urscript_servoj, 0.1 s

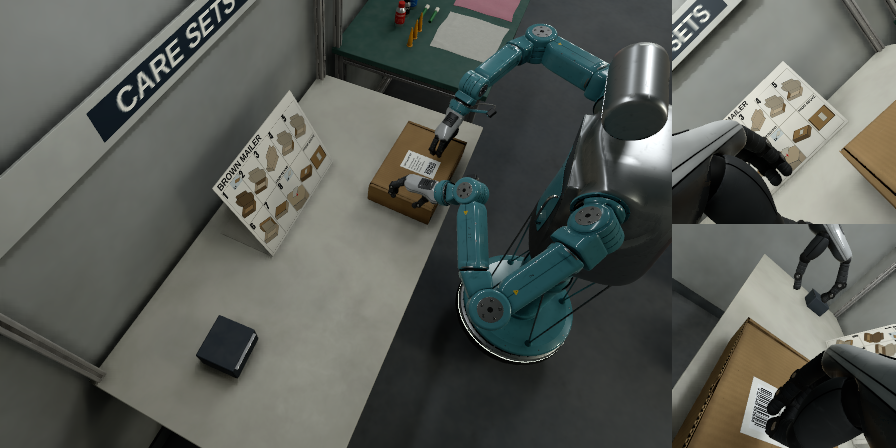R joints 95 38 -91 105 87 -46 -3, 494 -40 128, 3 6 -100, 34 94 7, 2, tips 15 41 122, 22 58 126, 5 59 125. L joints 57 55 -44 133 32 -81 56, 523 222 187, 31 -3 -95, -95 7 -31, 50, tips 15 -14 125, 21 -79 126, 4 -79 125. Torso joints 257. Base. Camera 395 967 1228, 22 -48 -85, -91 -42 0
servoj([1.6528, 0.6582, -1.5914, 1.8399, 1.5141, -0.8014, -0.0559]) # right
rq_move(249) # right
set_thumb([0.015, 0.041, 0.122]) # right
set_index([0.022, 0.058, 0.126]) # right
set_middle([0.005, 0.059, 0.125]) # right
servoj([1.0012, 0.9629, -0.7730, 2.3196, 0.5545, -1.4212, 0.9859]) # left
rq_move(122) # left
set_thumb([0.015, -0.014, 0.125]) # left
set_index([0.021, -0.079, 0.126]) # left
set_middle([0.004, -0.079, 0.125]) # left
set_torso([0.257])
set_base([0.000, 0.000, 0.0000])

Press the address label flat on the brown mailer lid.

servoj([1.6931, 0.8431, -1.5925, 2.0168, 1.3690, -0.8227, 0.2255]) # right
rq_move(106) # right
set_thumb([0.015, 0.010, 0.125]) # right
set_index([0.022, 0.083, 0.126]) # right
set_middle([0.004, 0.083, 0.126]) # right
servoj([1.0002, 0.9630, -0.7735, 2.3201, 0.5532, -1.4218, 0.9864]) # left
set_base([0.000, 0.000, 0.0001])
